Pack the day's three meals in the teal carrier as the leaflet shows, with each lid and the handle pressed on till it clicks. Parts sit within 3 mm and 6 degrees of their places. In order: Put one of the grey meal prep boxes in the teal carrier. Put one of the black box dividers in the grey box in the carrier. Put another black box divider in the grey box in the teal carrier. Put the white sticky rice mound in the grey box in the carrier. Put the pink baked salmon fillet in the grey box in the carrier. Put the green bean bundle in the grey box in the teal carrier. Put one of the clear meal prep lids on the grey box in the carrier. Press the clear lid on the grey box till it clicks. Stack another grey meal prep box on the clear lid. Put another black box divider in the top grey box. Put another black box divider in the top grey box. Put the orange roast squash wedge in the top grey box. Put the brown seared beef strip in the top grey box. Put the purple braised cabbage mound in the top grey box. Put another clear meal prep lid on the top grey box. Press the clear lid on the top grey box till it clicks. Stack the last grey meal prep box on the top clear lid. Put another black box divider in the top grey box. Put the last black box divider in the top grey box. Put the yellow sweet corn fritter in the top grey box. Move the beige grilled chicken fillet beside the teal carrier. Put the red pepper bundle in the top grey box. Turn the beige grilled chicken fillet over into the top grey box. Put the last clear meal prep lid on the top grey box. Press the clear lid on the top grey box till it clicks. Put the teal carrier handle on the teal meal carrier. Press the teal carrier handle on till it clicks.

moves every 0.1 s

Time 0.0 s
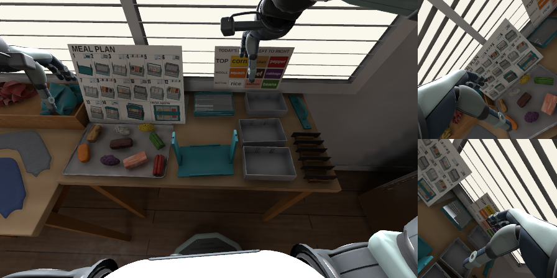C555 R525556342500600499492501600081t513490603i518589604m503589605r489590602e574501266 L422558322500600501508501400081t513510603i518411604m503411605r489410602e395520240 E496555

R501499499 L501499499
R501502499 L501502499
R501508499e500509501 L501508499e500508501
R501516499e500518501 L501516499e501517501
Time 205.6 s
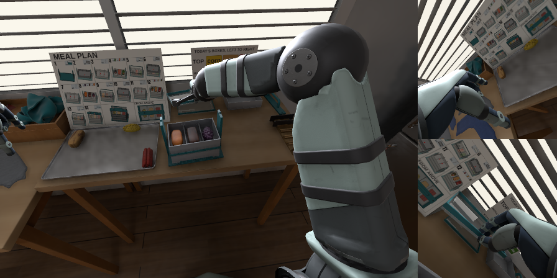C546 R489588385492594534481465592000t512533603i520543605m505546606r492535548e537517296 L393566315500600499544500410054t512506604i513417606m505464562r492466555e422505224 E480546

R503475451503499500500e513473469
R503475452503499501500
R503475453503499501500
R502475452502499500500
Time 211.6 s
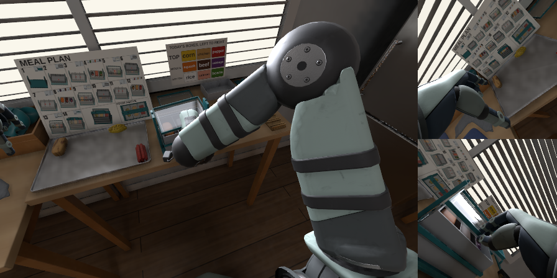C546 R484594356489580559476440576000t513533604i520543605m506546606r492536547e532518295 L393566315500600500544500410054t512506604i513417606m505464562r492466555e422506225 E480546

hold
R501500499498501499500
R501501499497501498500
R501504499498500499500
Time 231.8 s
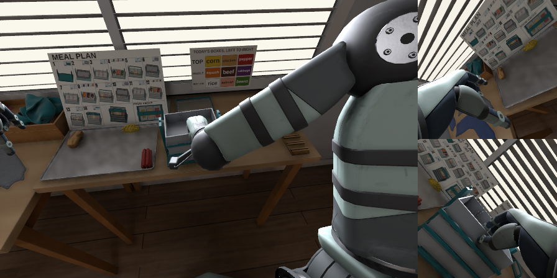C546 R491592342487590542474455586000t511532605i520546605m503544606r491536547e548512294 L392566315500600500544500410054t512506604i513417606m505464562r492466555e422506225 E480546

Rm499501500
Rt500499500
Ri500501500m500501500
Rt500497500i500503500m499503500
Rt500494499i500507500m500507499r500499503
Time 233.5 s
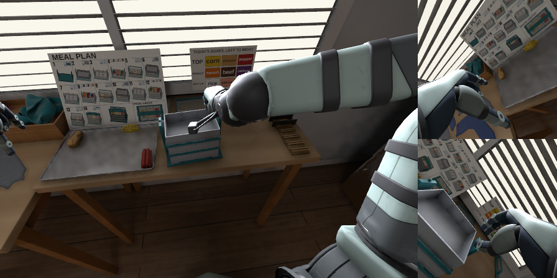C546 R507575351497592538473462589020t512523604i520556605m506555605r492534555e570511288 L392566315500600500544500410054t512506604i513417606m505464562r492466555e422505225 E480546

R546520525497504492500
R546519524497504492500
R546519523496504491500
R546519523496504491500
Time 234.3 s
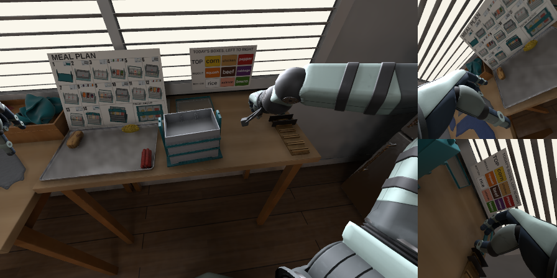C546 R547593373524593527475478594020t512523604i520556605m506555605r492534555e589526294 L392566315500600500544500410054t512506604i513417606m505464562r492466555e422506225 E480546

R545519524497504491500
R545519524497504491500
R545519524497504492500
R545519524497503492500e502516511
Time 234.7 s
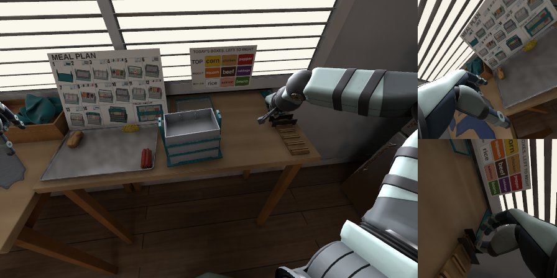C546 R567601384537590521478486597020t512523604i520556605m506555605r492534555e591531298 L392566315500600500544500410054t512506604i513417606m505464562r492466555e422506225 E480546

R543519522497503492500e500516512
R531519516498503494500
R517517509499502497500
R507509503
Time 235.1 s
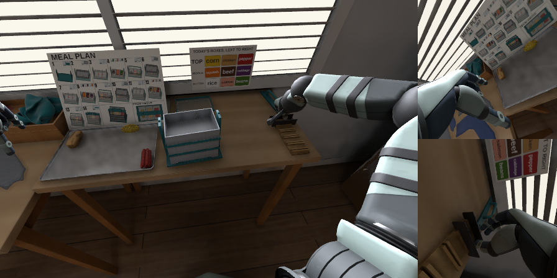C546 R578609390544588517481491598020t512523604i520556605m506555605r492534555e591536302 L392566315499600499544500410054t512506604i513417606m505464562r492466555e422506224 E480546

hold
hold
R499499498
hold
hold
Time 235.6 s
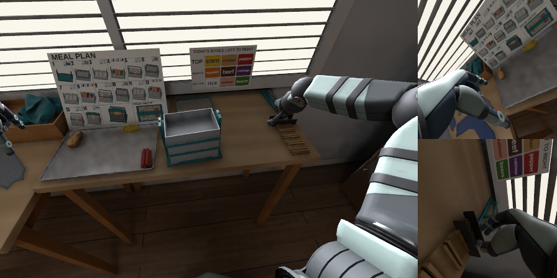C546 R579609390544588517481490598020t512523604i520556605m506555605r492534555e591537302 L392566315499600500544500410054t512506604i513417606m505464562r492466555e422506225 E480546

hold
R499499498
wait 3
R500506499
R501514498
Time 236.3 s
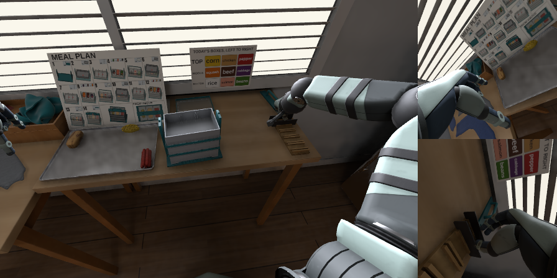C546 R578610390544588518481490598020t512523604i520556605m506555605r492534555e591537302 L392566315499600500544500410054t512506604i513417606m505464562r492466555e422506225 E480546

R502517498
R501514499t500502500m500498500
R500509499t500505500i500496500m500495500
R499504499
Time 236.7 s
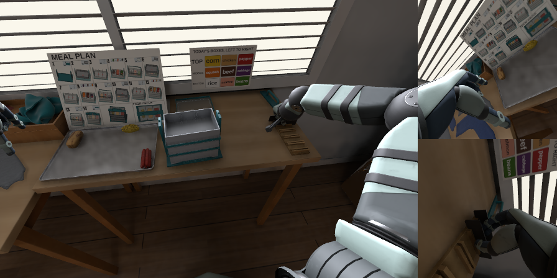C546 R579617390544588517481490598017t512525604i520555605m506554605r492534555e591540304 L392566315499600499544500410054t512506604i513417606m505464562r492466555e422506225 E480546

Rt500504500i500496500m500495500
Rt500504500i500496500m500495500
Rt500504500i500496500m500495500
Rt500504500i500496500m500495500
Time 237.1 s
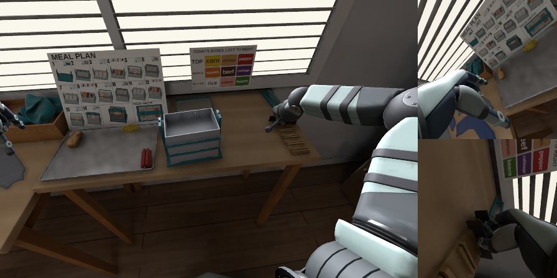C546 R579617390544588517481490598006t512530604i520550605m506547605r492534555e591540304 L392566315499600500544500410054t512506604i513417606m505464562r492466555e422506225 E480546

Rt500504500i500496500m500495500
Rt500504500i500496500m500496500
Rt500499500i500495500m500500499
Rt500501499m500498499
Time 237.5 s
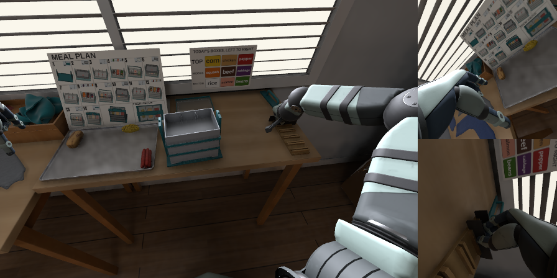C546 R579617390544588517481490598001t512531605i520545605m506545606r492534555e591540304 L392566315499600500544500410054t512506604i513417606m505464562r492466555e422506225 E480546

Rt501506498i499499499m499496498
Rt501512496i499498498m499494498r500500498
R500498498t502515495i499497498m499493497
R500490498r500500497
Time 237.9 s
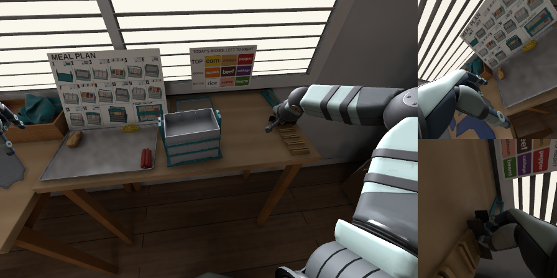C546 R579617390544588517481490598000t512533604i520545605m505544606r492534554e591540304 L392566315499600499544500410054t512506604i513417606m505464562r492466555e422506225 E480546

R498481498500499499500t501512496
R488476494500494499500i499496498r500500498
R477475489500489499500r500500498
R468475485501485499500
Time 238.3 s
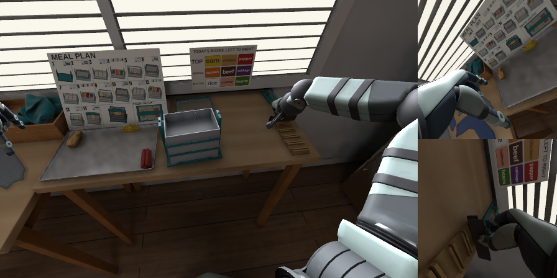C546 R574608388543588521472491596000t513533604i520545605m505544606r492534551e592535300 L392566315499600499544500410054t512506604i513417606m505464562r492466555e422506224 E480546

R464476484501482499500r500500498e508493488
R463477483501481500500
R463477483501481500500r500501498
R462477483501481499500
